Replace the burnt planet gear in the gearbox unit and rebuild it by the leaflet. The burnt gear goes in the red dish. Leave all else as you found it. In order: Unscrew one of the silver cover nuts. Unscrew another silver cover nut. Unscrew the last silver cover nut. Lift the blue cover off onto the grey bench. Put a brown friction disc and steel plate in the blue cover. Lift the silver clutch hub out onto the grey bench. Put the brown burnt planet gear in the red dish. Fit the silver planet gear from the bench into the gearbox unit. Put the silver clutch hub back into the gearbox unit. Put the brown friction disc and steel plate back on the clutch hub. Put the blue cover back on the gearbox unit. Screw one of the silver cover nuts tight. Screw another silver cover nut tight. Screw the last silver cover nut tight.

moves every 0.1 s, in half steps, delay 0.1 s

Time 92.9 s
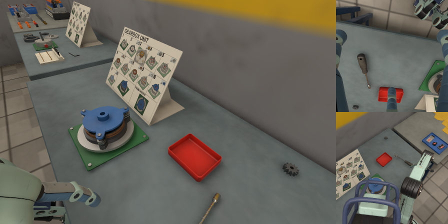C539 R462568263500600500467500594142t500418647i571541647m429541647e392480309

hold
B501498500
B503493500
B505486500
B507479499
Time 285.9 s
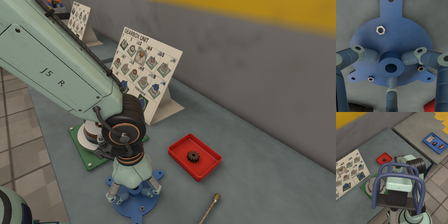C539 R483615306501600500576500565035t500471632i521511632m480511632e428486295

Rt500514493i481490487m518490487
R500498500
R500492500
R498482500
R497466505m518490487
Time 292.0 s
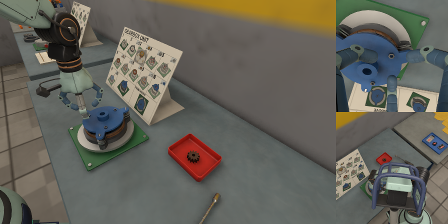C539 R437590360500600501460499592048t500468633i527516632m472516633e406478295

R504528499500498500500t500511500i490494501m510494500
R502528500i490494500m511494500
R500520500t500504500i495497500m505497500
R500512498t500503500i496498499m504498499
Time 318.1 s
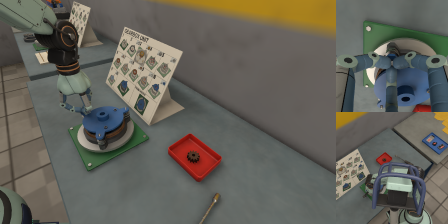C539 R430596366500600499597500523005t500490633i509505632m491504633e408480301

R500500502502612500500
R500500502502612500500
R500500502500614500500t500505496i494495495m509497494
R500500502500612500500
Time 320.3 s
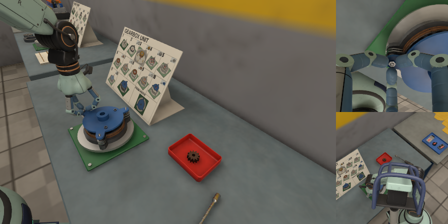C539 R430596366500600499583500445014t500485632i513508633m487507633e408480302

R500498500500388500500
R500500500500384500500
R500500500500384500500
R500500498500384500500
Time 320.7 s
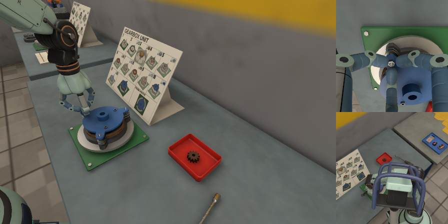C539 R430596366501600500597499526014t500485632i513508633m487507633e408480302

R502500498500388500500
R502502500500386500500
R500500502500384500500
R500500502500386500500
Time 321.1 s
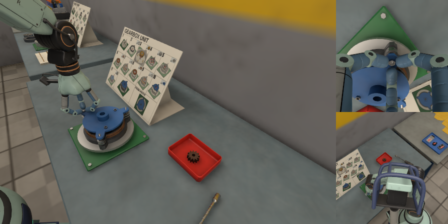C539 R431596366501600500543499590014t500485632i513508633m487507633e408480301

R500500500500386500500
R500502500498384500500
R500502500500386500500
R500500500500388500500
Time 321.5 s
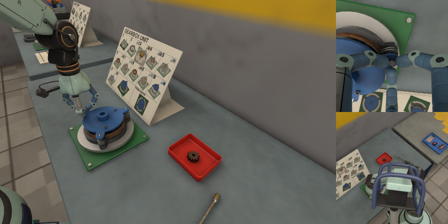C539 R431596366500600501469499595014t500485632i513508633m487507633e408480302

R500498500500384500500
R500498500500386500500
R500500500500388500500
R500500500500386500500
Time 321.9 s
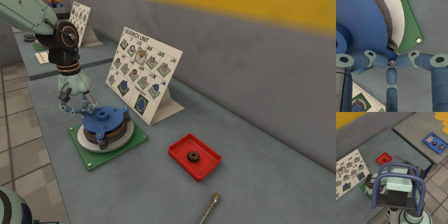C539 R431596366499600500408499539014t500485632i513508633m487507633e408480302

R498500500500392500500
R498500500500432500500
hold
hold
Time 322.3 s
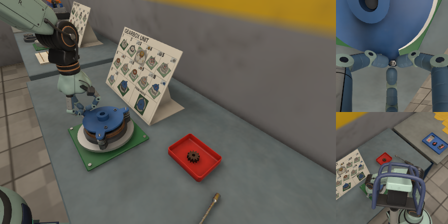C539 R430596367499600500409499459014t500485632i513508633m487507633e408480302

hold
R500500498t500505501i496497500m505498500
R500502498500504500500
R500502498500514500500t500505500i496497500m505498500
R502500500500530500500i495497500m505497500
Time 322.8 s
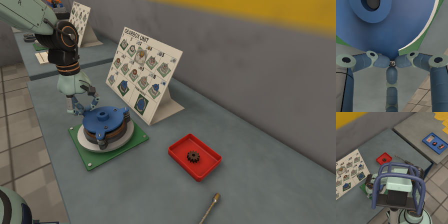C539 R430596366499600500409499459008t500489633i511506633m490506633e408480302

R500500500500562500500t500501499i499499499m501499499
R500502500500590500500t500504497i495497495m505496495
R500504500500602500500
R500504500500606500500i495498496m505497496
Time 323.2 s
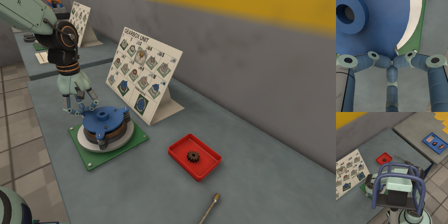C539 R430596366499600500400499501005t500490633i509505633m491505633e408480301

R500502502500604500500i495497497
R500502502500604500500
R500502502500604500500
R500500502500604500500
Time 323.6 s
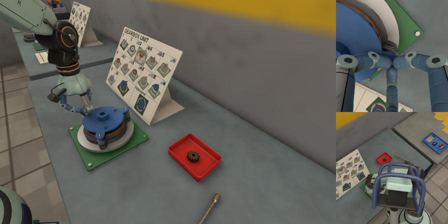C539 R431596366500600501430499571005t500490632i509506632m491505633e408480301

R500500502500602500500
R500502500500606500500i495497496m506497496
R500502500500606500500
R500502500500604500500t500505497i493496495m507496495
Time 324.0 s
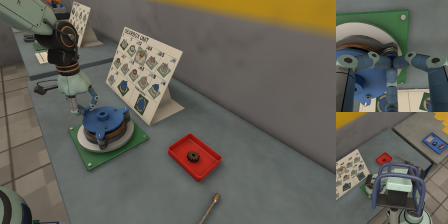C539 R431596366500600500501500600005t500490632i509506633m491505633e408480301

R502502500500606500500i493495494m508495494
R502502500500604500500t500506496i492495494m509495493
R502500500500602500500
R502500500500602500500t500507495i491494492m510494492
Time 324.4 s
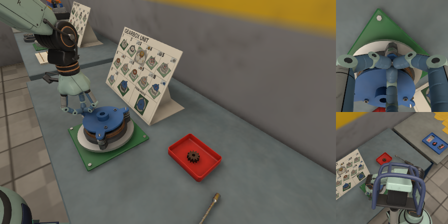C539 R430596366501600500572500569005t500490632i509505632m491505633e408480301

R500500500500604500500
R500500500502604500500t500508494i489493491m511494491
R500500500502602500500t500509494m512493490
R502500500500604500500i488492490m513493490
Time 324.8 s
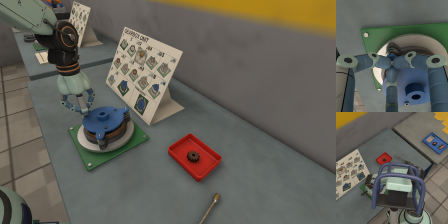C539 R430596366500600500600500499005t500490632i509505632m491505633e408480301

R502500502500604500500
R502500502500604500500t500510493i487492489m514492489
R502500502500604500500t500511492i486491488m515492487
R500502502500604500500
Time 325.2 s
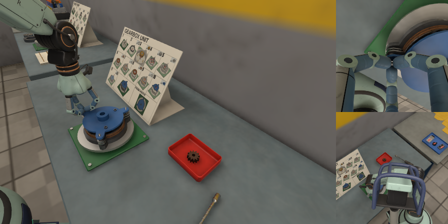C539 R430596366500600500570500428004t500490633i509505633m491505633e408480301

R500502502500606500500t500512492i485491487m516491486
R500502502500594500500t500512491i485490486m517491485
R500502502500558500500t500513491i484490485
R500502500500520500500t500513490i483489484m518490484
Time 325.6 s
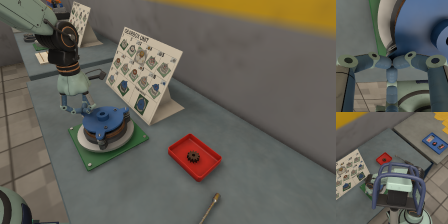C539 R430596366499600500509500400004t500490633i509506633m491505633e408480302

hold
Rt500514489i482488483m519489482
Rt500511492i486491487m515491487
Rt500504497i495497496m506497496
R502502500500496500500t500499500i501500500m499500500
R502500500500490500500t500497500i503502500m497502500
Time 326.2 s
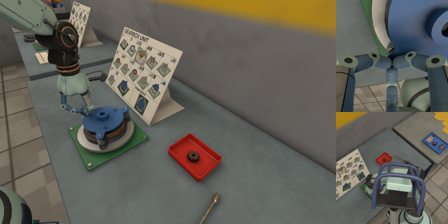C539 R430596366499600500491500400004t500490633i509506633m491505633e408480301

R502500500500480500500t500495500i504503500m496503500
R502502500500446500500i504502500
R500502500500412500500
R498500500500396500500m499500500
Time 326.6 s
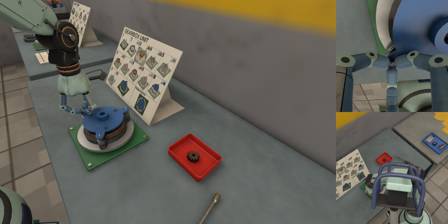C539 R430596366499600500512500401012t500486633i512508632m488507633e408480301

R498498500500392500500
R500500500500390500500
R500500500500392500500
R500500500500392500500
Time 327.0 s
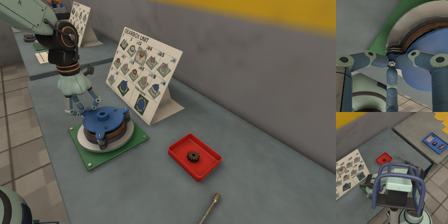C539 R430596366500600499579500439014t500485633i513508632m487507633e408480302

R500500500500394500500
R500500498500394500500
R500502498500398500500
R500502500500436500500
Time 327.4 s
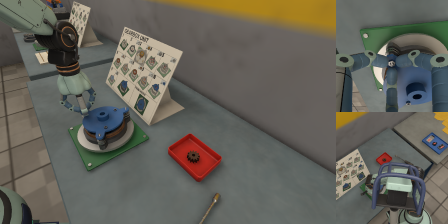C539 R430596366501600500599499515014t500485633i513508632m487507633e408480301

hold
hold
hold
R500498502t500505500i496498500m505498500
R500496502500504500500
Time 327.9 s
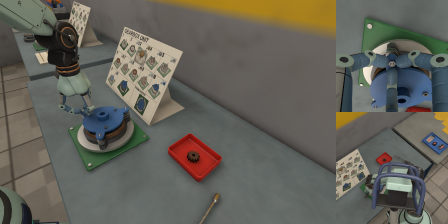C539 R430596365501600500591499542014t500485633i513508632m487507633e408480302

R500498502500516500500t500505500i496498500m505497500
R500500500500532500500t500505500i496497500m505497500
R500500500500560500500t500500499i496497500m502498500
R500500500500588500500t500500499i496497500m500499499
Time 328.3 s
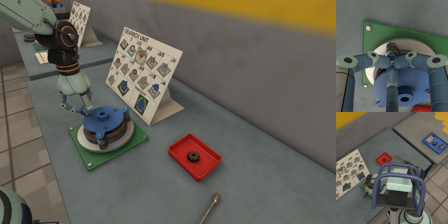C539 R430596366501600500595499531005t500489633i509505633m491506634e408480301

R500502500500602500500t500507495i492496494m508494493
R500502500500606500500t500513491i485493486m516489485
R500500498500606500500t500517487i480490479m522486478
R500500500500606500500i479491479
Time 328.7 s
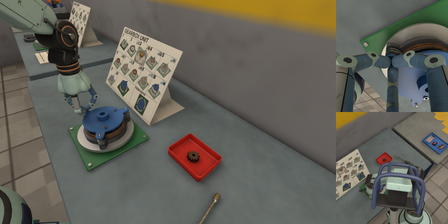C539 R430596366500600499592499462005t500489633i509503634m492507634e408480301

R500500500500606500500m519484479
R500500502500604500500t500513491i482495485m515486485
R500500502500602500500t500512492i483496486m513486486
R502500502500596500500t500513490i481495484m515484484
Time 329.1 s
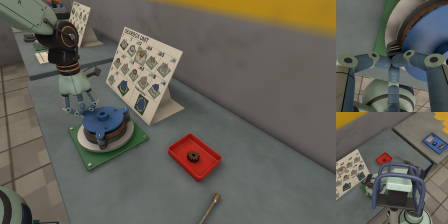C539 R430596366500600499538499407005t500490633i510502633m493508633e408480301

R502502502500562498500t500515488i478495481m516482481
Rt500516487i476495479m517480479
R500500502500504500500i476496479m517479479
Rm516478479
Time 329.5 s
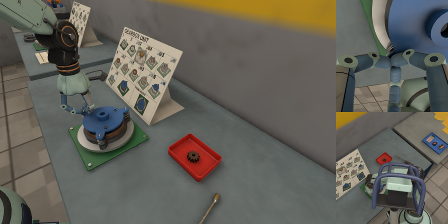C539 R430596366500600499492499400006t500490633i511501633m494510634e408480302

Ri475497479
R500500500
Rm515477478
hold
Ri474498478m515476478
hold
Rt500512491i479496483m514481483
Rt500504497i493499496m505494496
R500496500500498500500t500499500i501501500m499500500
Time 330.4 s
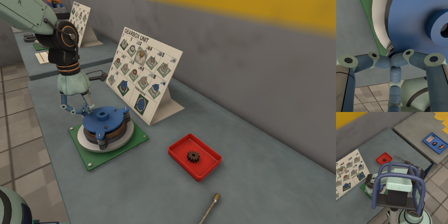C539 R430596366499600499492499400006t500490633i511501633m494510634e408480301

R500484500500476500500t500497500i503502500m497502500
R502470498500450500500t500494500i505503500m495503500
R509466492500424500500t500492500i507506500m491502500
R516470489500408500500i504506499m493499499
